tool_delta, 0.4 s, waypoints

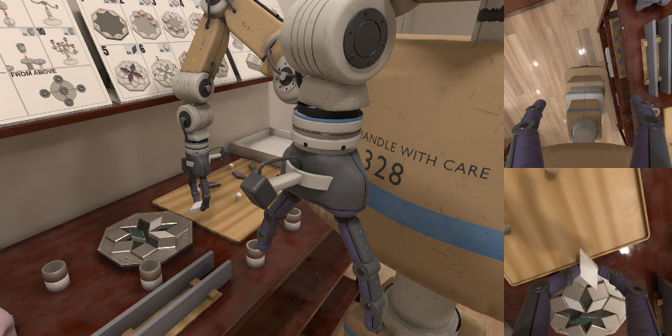R -135 442 778, -1 100 0, 51 0 -86, 24, tips 0 -19 146, 0 22 146. L 66 244 279, 0 100 0, -64 0 77, 126, tips 0 75 146, 0 -74 147. Base. Camera 1276, 0 40 92, 100 -1 0

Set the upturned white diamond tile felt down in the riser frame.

R566487523500501521485t500505498i500490497 L500500500500500500500 B500500500
